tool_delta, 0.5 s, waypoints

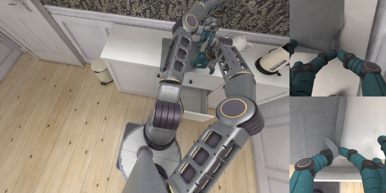R 446 829 605, 5 95 30, 98 0 -19, 0, tips 0 -13 233, 37 124 233, 0 13 236, -37 124 232. L 539 821 907, 1 100 6, 18 -6 98, 0, tips 0 13 232, 37 -124 232, 0 -14 236, -37 -124 232. Camera 1738, 0 93 37, 100 0 0

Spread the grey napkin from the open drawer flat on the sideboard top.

R501497500t500515493m500476489r500500500 L503501499500500500501t500487495m500521491
